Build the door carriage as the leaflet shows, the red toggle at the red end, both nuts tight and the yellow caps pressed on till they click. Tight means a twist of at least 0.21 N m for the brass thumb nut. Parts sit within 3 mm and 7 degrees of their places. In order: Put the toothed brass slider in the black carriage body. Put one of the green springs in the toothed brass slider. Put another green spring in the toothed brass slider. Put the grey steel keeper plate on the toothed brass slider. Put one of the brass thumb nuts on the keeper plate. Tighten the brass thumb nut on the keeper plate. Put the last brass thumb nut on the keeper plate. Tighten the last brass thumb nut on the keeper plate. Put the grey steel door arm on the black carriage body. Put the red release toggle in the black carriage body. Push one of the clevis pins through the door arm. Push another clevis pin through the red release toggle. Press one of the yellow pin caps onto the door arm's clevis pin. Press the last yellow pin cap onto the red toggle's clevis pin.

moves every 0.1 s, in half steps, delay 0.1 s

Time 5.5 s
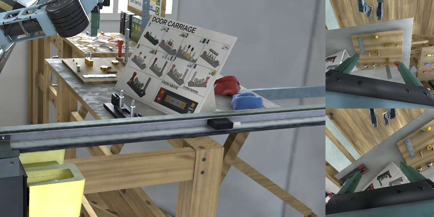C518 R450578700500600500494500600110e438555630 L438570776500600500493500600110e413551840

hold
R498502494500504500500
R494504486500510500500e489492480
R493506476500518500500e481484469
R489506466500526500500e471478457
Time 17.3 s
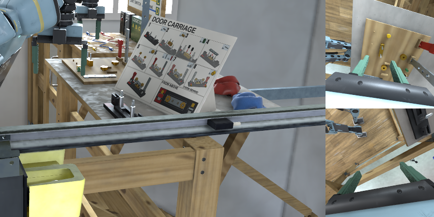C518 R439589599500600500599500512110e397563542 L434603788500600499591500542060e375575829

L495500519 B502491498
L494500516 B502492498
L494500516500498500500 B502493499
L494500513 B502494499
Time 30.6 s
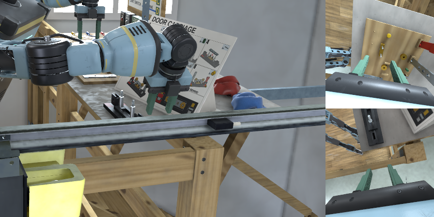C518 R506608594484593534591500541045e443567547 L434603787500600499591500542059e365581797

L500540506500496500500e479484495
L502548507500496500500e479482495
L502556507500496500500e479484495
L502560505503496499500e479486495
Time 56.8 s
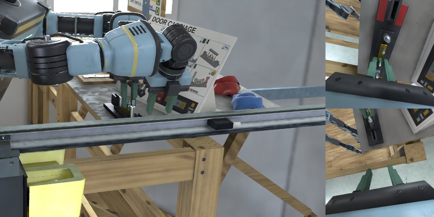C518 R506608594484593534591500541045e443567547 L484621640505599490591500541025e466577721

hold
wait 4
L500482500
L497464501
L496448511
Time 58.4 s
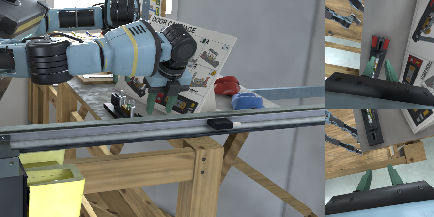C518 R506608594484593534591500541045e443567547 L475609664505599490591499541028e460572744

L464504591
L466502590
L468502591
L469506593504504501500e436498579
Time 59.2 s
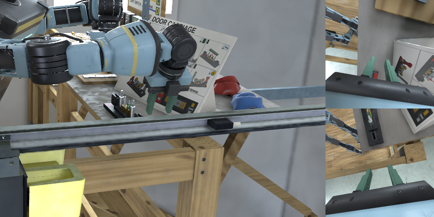C518 R506608594484593535591500541045e443567547 L460611707503600494593500537028e432576782

L477512596509510503500
L475512595509510503500
L476510593509510503500
L482510593511510504500
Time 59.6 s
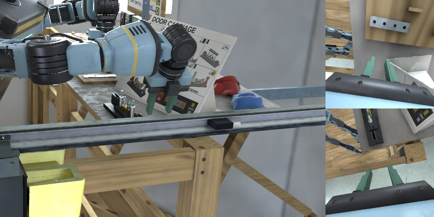C518 R506608594484593534591500541045e443567547 L455614727500600500596500529028e414577793

L491508592511510504500
L503506594516510503500
L513504596518512502500
L521502598520514503500
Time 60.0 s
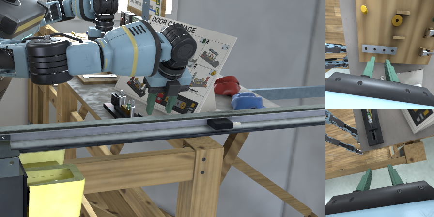C518 R506608594484593534591500541045e443567547 L454615747498600510598500522028e401576797

L525502598522514504500
L529502597522514504500
L535502595522512504500
L547504584521508501500
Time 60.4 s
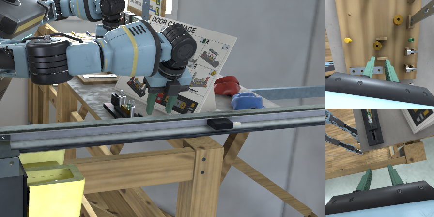C518 R506608594484593534591500541045e443567547 L458616766497597523599500513028e398576797

L558506571519506500500
L565512561516504502500
L566518553513502500500
L553530538509500499500
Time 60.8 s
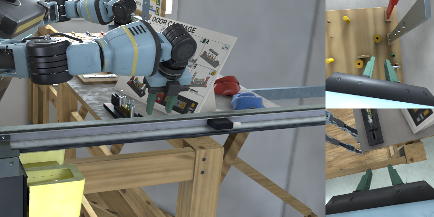C518 R506608594484593534591500541045e443567547 L469617782496593535600501508028e403578796

L534538523507500498500
L520538509e511502498
L509532503
L504518499501500498500
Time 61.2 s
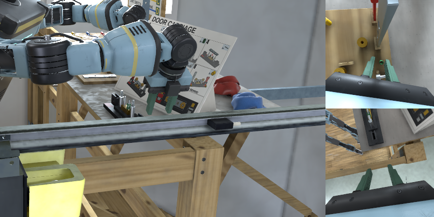C518 R506608594484593534591500541045e443567547 L477624789496592540600501508028e407579795

hold
hold
L500500500
hold
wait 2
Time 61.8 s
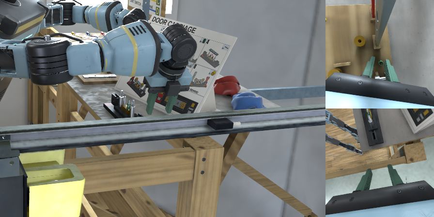C518 R506608594484593534591500541045e443567547 L477627789497592540600500508028e407580795

L504502499
L509506499500500500497
hold
L503502499500500500497
hold
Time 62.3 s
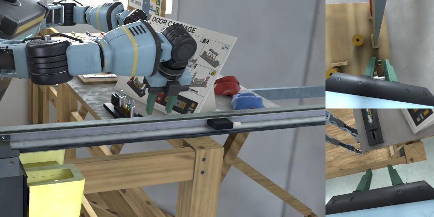C518 R506608594484593534591500541045e443567547 L478628788497592540600500508022e409580795

L500498500500500500497
hold
L500500500500500500497
hold
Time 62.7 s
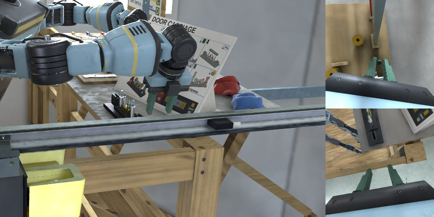C518 R506608594484593534591500541045e443567547 L478627788497592540600500508016e409580795

L500500500500500500497
hold
L500500500500500500497
hold
hold
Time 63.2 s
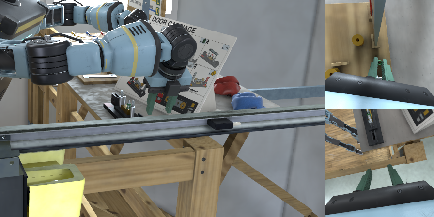C518 R506608594484593534591500541045e443567547 L478627788497592540600500508012e409580795

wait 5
L500482500
L499464497
L487454489498500499500
L470456477496500501500
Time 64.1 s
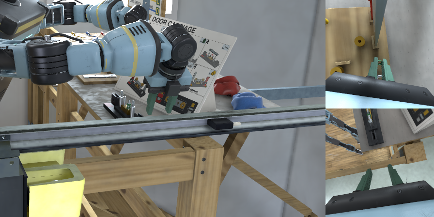C518 R506608594484593534591500541045e443567547 L478623788497592540600500508012e409579795

L449470465492500499500
L432486451488500498500
L430494439485498499500
L440496428485496499500
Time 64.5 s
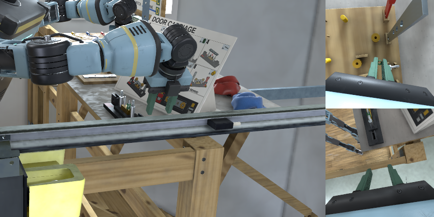C518 R506608594484593534591500541045e443567547 L466617779499594534600499508012e402577797

L455498416483496500500
L469498408481494500500
L474498404481494500500
L474496404481492500500
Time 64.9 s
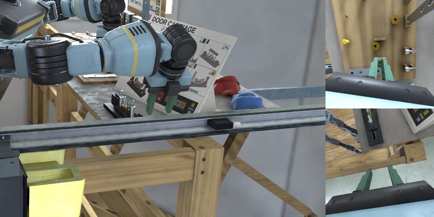C518 R506608594484593534591500541045e443567547 L458616761499598522599499511012e399577797

L476496405482492498500
L481494404485494499500e544496490
L493492404e573494475
L508490403500502500500
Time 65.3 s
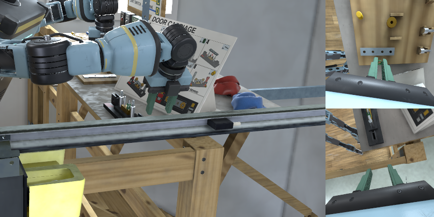C518 R506608594484593534591500541045e443567547 L453615741499599512599499516012e406577795

L518492407506504502500
L523490411508506503500e606486440
L523488411508506503500e595462434
L522488412508504501500e586446424
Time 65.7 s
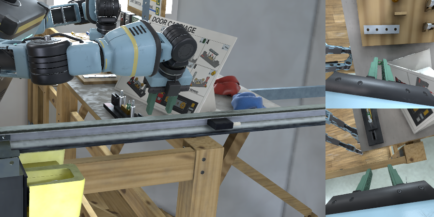C518 R506608594484593534591500541045e443567547 L457613721498599516599500513012e429575785

L522488412508504501500e577434421
Re500500500 L522490412510506501500e564426414
L522492412510504501500e554420407
L524494413509504499500e546434404
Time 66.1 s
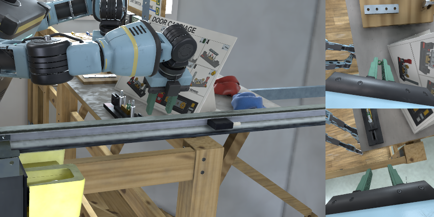C518 R506608594484593534591500541045e443567547 L463610700498597525600500509012e448557762

L528496414507502498500e544464405
L529498413506500500500e541480402
L530500413508500503500e533476395
L532498414508502501500e523472392
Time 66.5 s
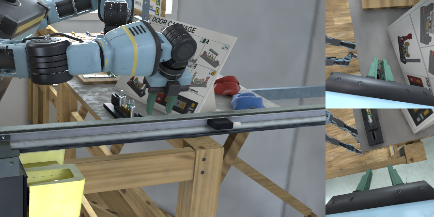C518 R506608594484593534591500541045e443567547 L468610684498595530600500508012e455552746

L532496416507500498500e517482396
L531496418507500498500e514494401
L530496415508500501500e505492394
L530498415508500501500e496488391
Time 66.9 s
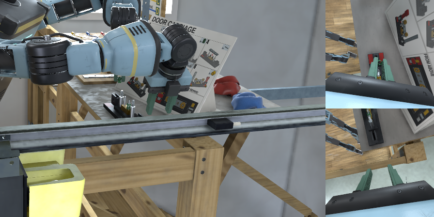C518 R506608594484593534591500541045e443567547 L476609663497593537600500508012e460547717

L526504426506502500500e495500407
L521508446504502499500e497512429
L514516467e500516458
L509518482501500498500
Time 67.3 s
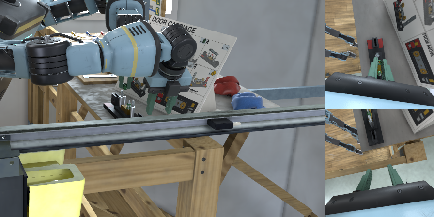C518 R506608594484593534591500541045e443567547 L480610651497591540600500508012e459549701

L503514491
hold
hold
hold
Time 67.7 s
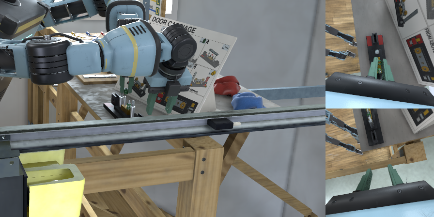C518 R506608594484593534591500541045e443567547 L481612649497591541600499508012e459550700

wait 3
L499502502
L497504503
L496506501
L498508499
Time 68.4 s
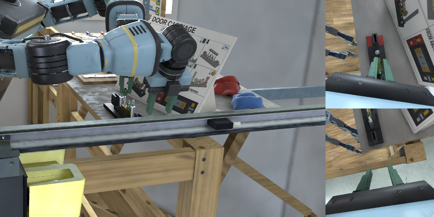C518 R506608594484593534591500541045e443567547 L480613650498591540600499508012e459550700

L498510499
L500510500
L500510500
L501510498
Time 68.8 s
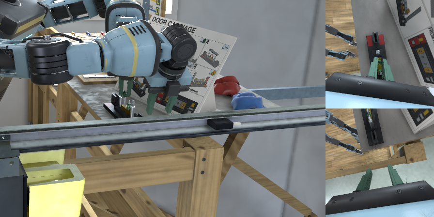C518 R506608594484593534591500541045e443567547 L480615650498591541600499508012e460551700

L501512498
L500512500
L499512502
L499512502
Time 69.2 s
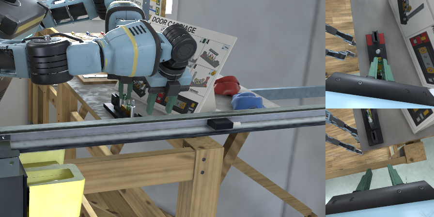C518 R506608594484593534591500541045e443567547 L480617649498591541600499508012e460552700

L500512500
L500512500
L500512500
L500512500
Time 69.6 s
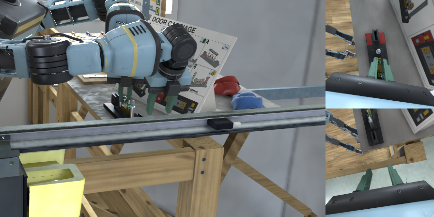C518 R506608594484593534591500541045e443567547 L480620650498591541600499508012e461554700

L500510500
L500506500
L500504500
L500504500
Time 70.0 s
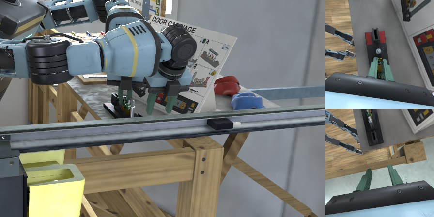C518 R506608594484593534591500541045e443567547 L480621650498591541600499508012e461555700

hold
L500500500
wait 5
L500500500500500500512
hold
hold
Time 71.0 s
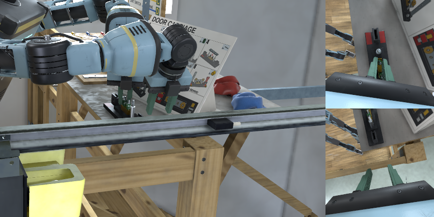C518 R506608594484593534591500541045e443567547 L480621650498591541600499508021e461555700

hold
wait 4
L500482500
L499462502
L497448509498496499500
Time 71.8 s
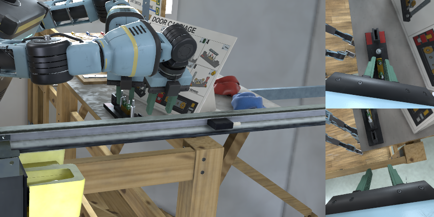C518 R506608594484593534591500541045e443567547 L480620650498591541600499508024e461554700

L491446520496492499500
L484460539492484497500e495466556
L477478553489476496500
L473490565487470495500
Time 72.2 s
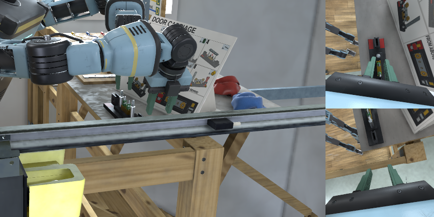C518 R506608594484593535591500541045e443567547 L478610656496593536599498516024e460547712

L472494567487468495500
L472498569487468495500
L473502571485468495522e479492601
L472504573485468495500
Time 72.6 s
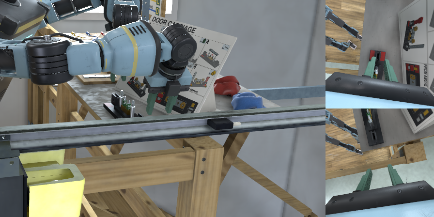C518 R506608594484593534591500541045e443567547 L472608668493596527593497536024e458545728

L474502574487468495500
L475500572487468495500
L474500569487468493500
L475500565489468494500e450504588
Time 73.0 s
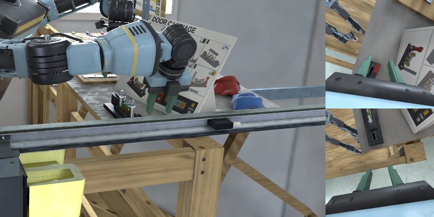C518 R506608594484593534591500541045e443567547 L467609684493599514582498558046e451546750

L477500564491468495500
L483502560493466495500
L486506557497466497500
L489504555499464497500
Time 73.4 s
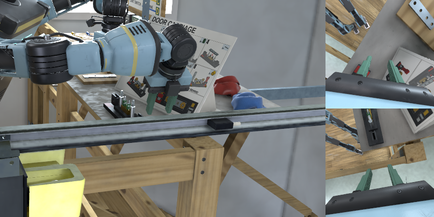C518 R506608594484593534591500541045e443567547 L462609697495600505565499576046e440548768

L487502555499464497500
L487504555499464497500
L490506554501466498500
L490506554501466498500
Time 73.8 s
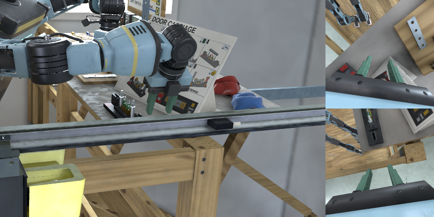C518 R506608594484593534591500541045e443567547 L459610709496600503542499591046e430553779

L490504554499464497500
L490504554499464497500
L488504553499464497500
L488504553501466498500
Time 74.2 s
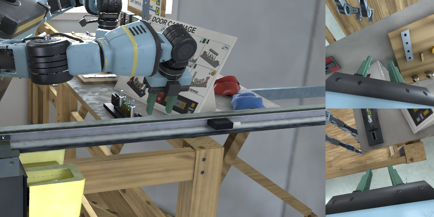C518 R506608594484593534591500541045e443567547 L457611721497600501517499599046e420559788

L490506554501466496500
L489510555499464496500
L486516559499464497500
L484526558500466500500
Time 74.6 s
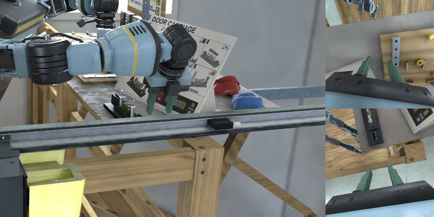C518 R506608594484593535591500541045e443567547 L454613734500600500487500599046e405569795

L483536554502468501500
L489542543500474500500
L494546530500482500500
L496540518500490500500
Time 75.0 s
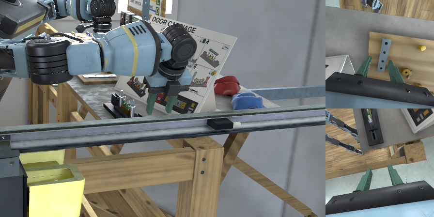C518 R506608594484593534591500541045e443567547 L451621745500600500466500594046e395577798

L497530508502494501500
L499516502
L500506500
hold
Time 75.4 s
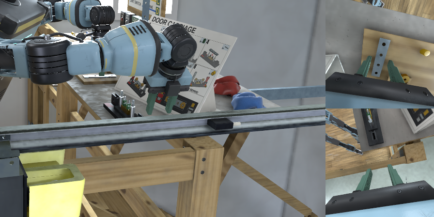C518 R506608594484593534591500541045e443567547 L451626746500600500462500593046e394578798

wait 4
L502502501
L502506501
L501508503
L501506503
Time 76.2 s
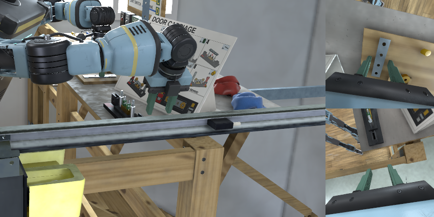C518 R506608594484593534591500541045e443567547 L451627746500600500462500593046e394578798

L502506501
L500506500
L500504500
L500504500
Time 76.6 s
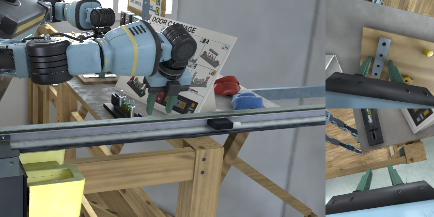C518 R506608594484593534591500541045e443567547 L451629747500600500462500593046e394578798

hold
L500502500
L500502500
hold
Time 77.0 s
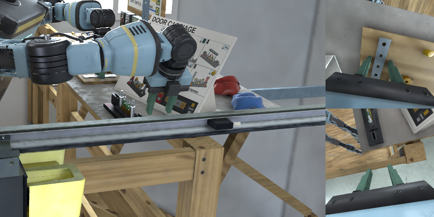C518 R506608594484593534591500541045e443567547 L451629747500600500462500593046e394578798

L500502500
L500504500
L500504500
L500500500
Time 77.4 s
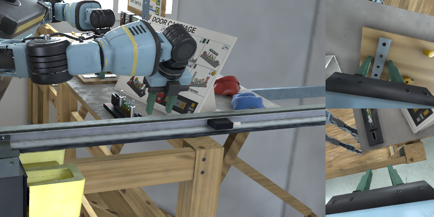C518 R506608594484593534591500541045e443567547 L451629747500600500462500593046e393578798

hold
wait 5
L500500500500500500460
L500500500500500500460
L500500500500500500460
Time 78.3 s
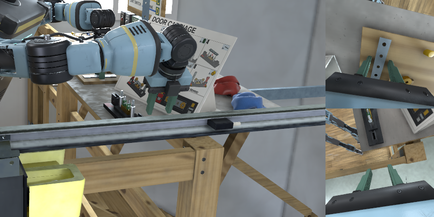C518 R506608594484593534591500541045e443567547 L451629747500600500462500593041e394578798

hold
hold
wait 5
L500484500
L500464500
